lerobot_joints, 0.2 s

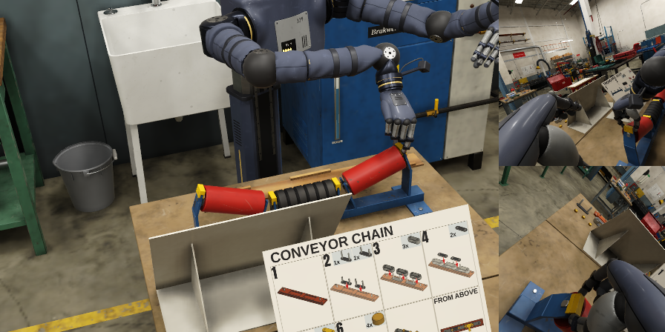R joints 96 18 -95 86 56 -91 88, 630 -77 180, 2 -10 -99, 93 -36 6, 16, tips 13 25 124, 15 67 125, 7 45 63, -10 43 56, -22 42 51. L joints 74 29 -30 55 107 -83 -32, 652 161 338, -9 -62 -78, -50 71 -50, 96, tips 15 12 123, 21 -106 124, 4 -106 125, -13 -107 122, -28 -104 102. Torso joints 711. Camera 1650 -1204 1079, -71 47 -53, 58 81 -7
{"right_j1.pos": 96.0, "right_j2.pos": 18.5, "right_j3.pos": -95.5, "right_j4.pos": 86.0, "right_j5.pos": 55.8, "right_j6.pos": -90.6, "right_j7.pos": 87.8, "right_grip.pos": 16, "right_thumb_x.pos": 13.2, "right_thumb_y.pos": 25.2, "right_thumb_z.pos": 124.0, "right_index_x.pos": 14.7, "right_index_y.pos": 66.8, "right_index_z.pos": 125.1, "right_middle_x.pos": 6.5, "right_middle_y.pos": 44.7, "right_middle_z.pos": 62.9, "right_ring_x.pos": -9.7, "right_ring_y.pos": 42.7, "right_ring_z.pos": 55.8, "right_little_x.pos": -21.9, "right_little_y.pos": 42.1, "right_little_z.pos": 51.0, "left_j1.pos": 74.4, "left_j2.pos": 28.7, "left_j3.pos": -30.1, "left_j4.pos": 55.4, "left_j5.pos": 107.2, "left_j6.pos": -83.3, "left_j7.pos": -32.1, "left_grip.pos": 100, "left_thumb_x.pos": 15.0, "left_thumb_y.pos": 12.0, "left_thumb_z.pos": 123.1, "left_index_x.pos": 21.1, "left_index_y.pos": -105.7, "left_index_z.pos": 124.2, "left_middle_x.pos": 4.0, "left_middle_y.pos": -106.2, "left_middle_z.pos": 125.3, "left_ring_x.pos": -12.5, "left_ring_y.pos": -106.9, "left_ring_z.pos": 121.5, "left_little_x.pos": -28.1, "left_little_y.pos": -104.4, "left_little_z.pos": 102.2, "t1.pos": 710.5}

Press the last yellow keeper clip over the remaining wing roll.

{"right_j1.pos": 95.6, "right_j2.pos": 18.5, "right_j3.pos": -95.8, "right_j4.pos": 85.7, "right_j5.pos": 55.4, "right_j6.pos": -90.0, "right_j7.pos": 87.5, "right_grip.pos": 0, "right_thumb_x.pos": 17.9, "right_thumb_y.pos": 47.9, "right_thumb_z.pos": 117.3, "right_index_x.pos": 17.9, "right_index_y.pos": 46.6, "right_index_z.pos": 118.9, "right_middle_x.pos": 6.6, "right_middle_y.pos": 44.8, "right_middle_z.pos": 62.9, "right_ring_x.pos": -9.9, "right_ring_y.pos": 42.2, "right_ring_z.pos": 56.3, "right_little_x.pos": -21.5, "right_little_y.pos": 41.7, "right_little_z.pos": 51.3, "left_j1.pos": 74.8, "left_j2.pos": 28.4, "left_j3.pos": -30.2, "left_j4.pos": 54.2, "left_j5.pos": 107.1, "left_j6.pos": -83.5, "left_j7.pos": -32.6, "left_grip.pos": 100, "left_thumb_x.pos": 15.0, "left_thumb_y.pos": 12.0, "left_thumb_z.pos": 123.1, "left_index_x.pos": 21.1, "left_index_y.pos": -105.7, "left_index_z.pos": 124.2, "left_middle_x.pos": 4.0, "left_middle_y.pos": -106.2, "left_middle_z.pos": 125.3, "left_ring_x.pos": -12.6, "left_ring_y.pos": -106.9, "left_ring_z.pos": 121.5, "left_little_x.pos": -28.1, "left_little_y.pos": -104.4, "left_little_z.pos": 102.2, "t1.pos": 709.9}
